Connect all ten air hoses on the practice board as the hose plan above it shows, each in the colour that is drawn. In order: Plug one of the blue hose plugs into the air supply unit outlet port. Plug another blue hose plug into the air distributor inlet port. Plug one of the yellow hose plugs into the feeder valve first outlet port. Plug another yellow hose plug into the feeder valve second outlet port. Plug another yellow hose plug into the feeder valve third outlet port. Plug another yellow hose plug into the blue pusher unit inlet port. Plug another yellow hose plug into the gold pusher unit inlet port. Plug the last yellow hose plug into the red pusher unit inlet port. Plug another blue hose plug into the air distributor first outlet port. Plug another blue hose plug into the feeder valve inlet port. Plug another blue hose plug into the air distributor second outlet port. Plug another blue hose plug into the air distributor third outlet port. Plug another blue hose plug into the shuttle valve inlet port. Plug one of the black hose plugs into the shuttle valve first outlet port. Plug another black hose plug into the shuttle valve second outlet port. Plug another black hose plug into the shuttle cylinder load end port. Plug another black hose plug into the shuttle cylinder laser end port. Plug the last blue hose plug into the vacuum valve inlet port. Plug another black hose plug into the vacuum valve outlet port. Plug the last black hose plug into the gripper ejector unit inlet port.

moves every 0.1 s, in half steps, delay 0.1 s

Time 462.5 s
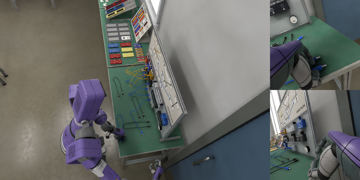C559 R569865305474550582572453551012t518528606i518566608m506543574r490540566e507814259 L503894357509596474401504484009t518470607i518436608m506457574r490460566e428847426

L500504500
L500502500
hold
hold
L501502499i500498500
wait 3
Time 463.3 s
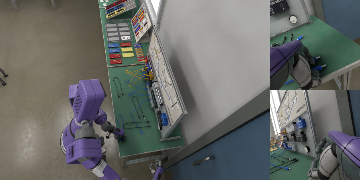C559 R570865305474550582572453551012t518528606i518566608m506543574r490540566e507814259 L503894357508596474401504484010t518470607i518435608m506456574r490460566e429847426

Lt499502499i499497500
L501502501
L504502501t499503500i499497500
L506502503t500503500i499495500
L504502501
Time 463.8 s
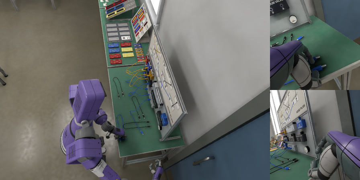C559 R570865305474550582572453551012t518528606i518566608m506543574r490540566e507814259 L504894357508596474401504484013t517473606i517433607m506456574r490460566e429847426

L504502501t500503500i499494501
L504502501t500503500i499495500
L504502501t500504500i499494500
L504502501
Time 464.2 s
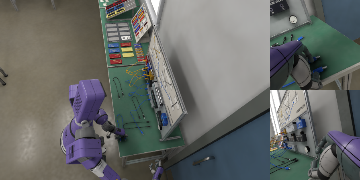C559 R570865305474550582572453551012t518528606i518566608m506543574r490540566e507814259 L505894357508596474401503484019t517476606i517428607m506456574r490460566e430847426

L507502501t499504500i499494501
Lt499504500i499494501
L504504501i499494501
L504502501
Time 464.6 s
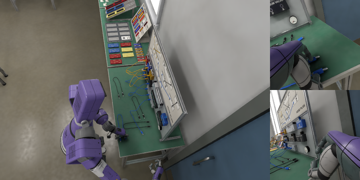C559 R570865305474550582572453551012t518528606i518566608m506543574r490540566e507814259 L506894357508596474401504484027t516481606i516422607m506456574r490460566e430848425

Li499498502
Lt500501500
Li499499502
Li499499502
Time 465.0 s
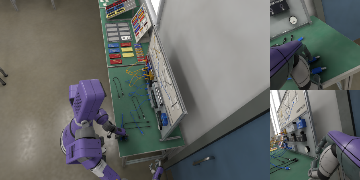C559 R570865305474550582572453551012t518528606i518566608m506543574r490540566e507814259 L506894357508596474401504484028t516482606i516422607m506456574r490460566e431848425

Li499499502
Li499500502
L500500500500500500500
hold
L500500500t500499500i499500500
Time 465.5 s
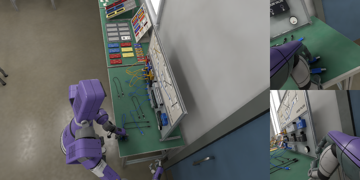C559 R570865305474550582572453551012t518528606i518566608m506543574r490540566e507814259 L506893357508596474401504484028t516482606i516423609m506456574r490460566e431848425

L499498501501504501500i500499500
L500496503501510501500t500494499i500505499m500500498r500499499
L501496501503516500500t501487497i502513496m500500497r500500497
L500498503503524500500t502484496i503516494m500500497r500500497
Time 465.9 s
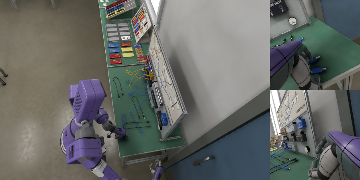C559 R570865305474550582572453551012t518528606i518566608m506543574r490540566e507814259 L506893358507597475401504489023t516479606i516425608m506456573r490460565e432847428

L500498503503528500500t500502501i500501500m500500502r500500502
L500498503504528498500t500504503i500500503
L501500501503522500500i500501503
L500500500500514500500t500498501
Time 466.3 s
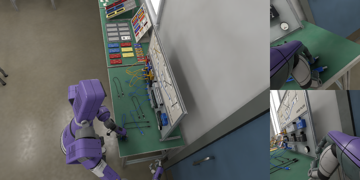C559 R570865305474550582572453551012t518528606i518566608m506543574r490540566e507814259 L506893358503597477400505509014t517474606i518433608m506457574r490460566e437844434

L500500500500506500500t500496500
Lt500496498i500504498m500500499r500500499
Lt500500499i499501500m500500501r500501500
Lt500500499i500502500m501500500
